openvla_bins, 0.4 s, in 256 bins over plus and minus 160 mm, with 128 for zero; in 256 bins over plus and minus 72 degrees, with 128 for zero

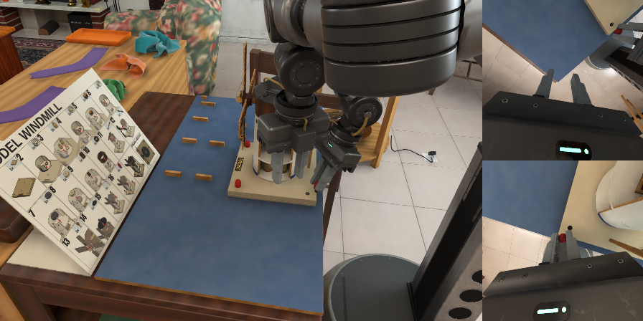R 184 54 889, -33 81 48, -34 -58 74, 15. L 85 23 674, -1 80 61, 93 -22 30, 34. Base. Camera 661, 1 -79 -61

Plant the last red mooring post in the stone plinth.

120 128 136 128 127 127 0 128 128 128 128 128 128 80 128 128 128
